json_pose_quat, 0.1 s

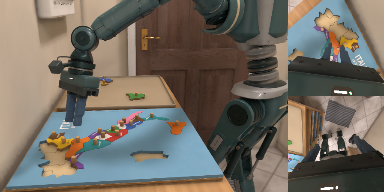R 331 -120 331, 0 0 -100, 0 -100 0, 110. L 15 792 98, -6 26 -96, 98 21 0, 27. Base. Camera -607 1014 375, 77 -55 -32, -59 -81 0
{"right": {"position": [0.331, -0.120, 0.331], "rotation": [0.000, 1.000, 0.000, 0.000], "gripper": 0.110}, "left": {"position": [0.015, 0.792, 0.098], "rotation": [0.104, -0.625, -0.770, -0.083], "gripper": 0.027}, "base": [0.000, 0.000, 0.000]}

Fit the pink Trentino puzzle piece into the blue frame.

{"left": {"position": [0.058, 0.771, 0.100], "rotation": [0.105, -0.657, -0.740, -0.096]}}
